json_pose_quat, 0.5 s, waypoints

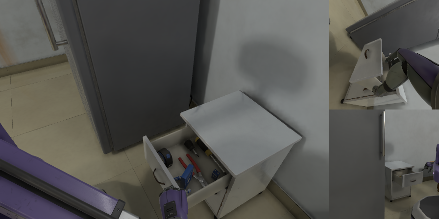R 212 -433 148, 52 -22 -83, 75 57 33, 51, tips 15 -1 122, 16 94 121, 6 36 86, -9 31 78, -18 32 70. Camera -80 -477 798, 71 20 -67, 28 -96 0
{"arm": {"position": [0.212, -0.433, 0.148], "rotation": [0.292, 0.463, 0.836, 0.033], "gripper": 0.051, "thumb": [0.015, -0.001, 0.122], "index": [0.016, 0.094, 0.121], "middle": [0.006, 0.036, 0.086], "ring": [-0.009, 0.031, 0.078], "little": [-0.018, 0.032, 0.070]}}

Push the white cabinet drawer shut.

{"arm": {"position": [0.214, -0.436, 0.089], "rotation": [0.375, 0.375, 0.848, -0.009], "thumb": [0.014, -0.001, 0.122], "little": [-0.018, 0.032, 0.071]}}
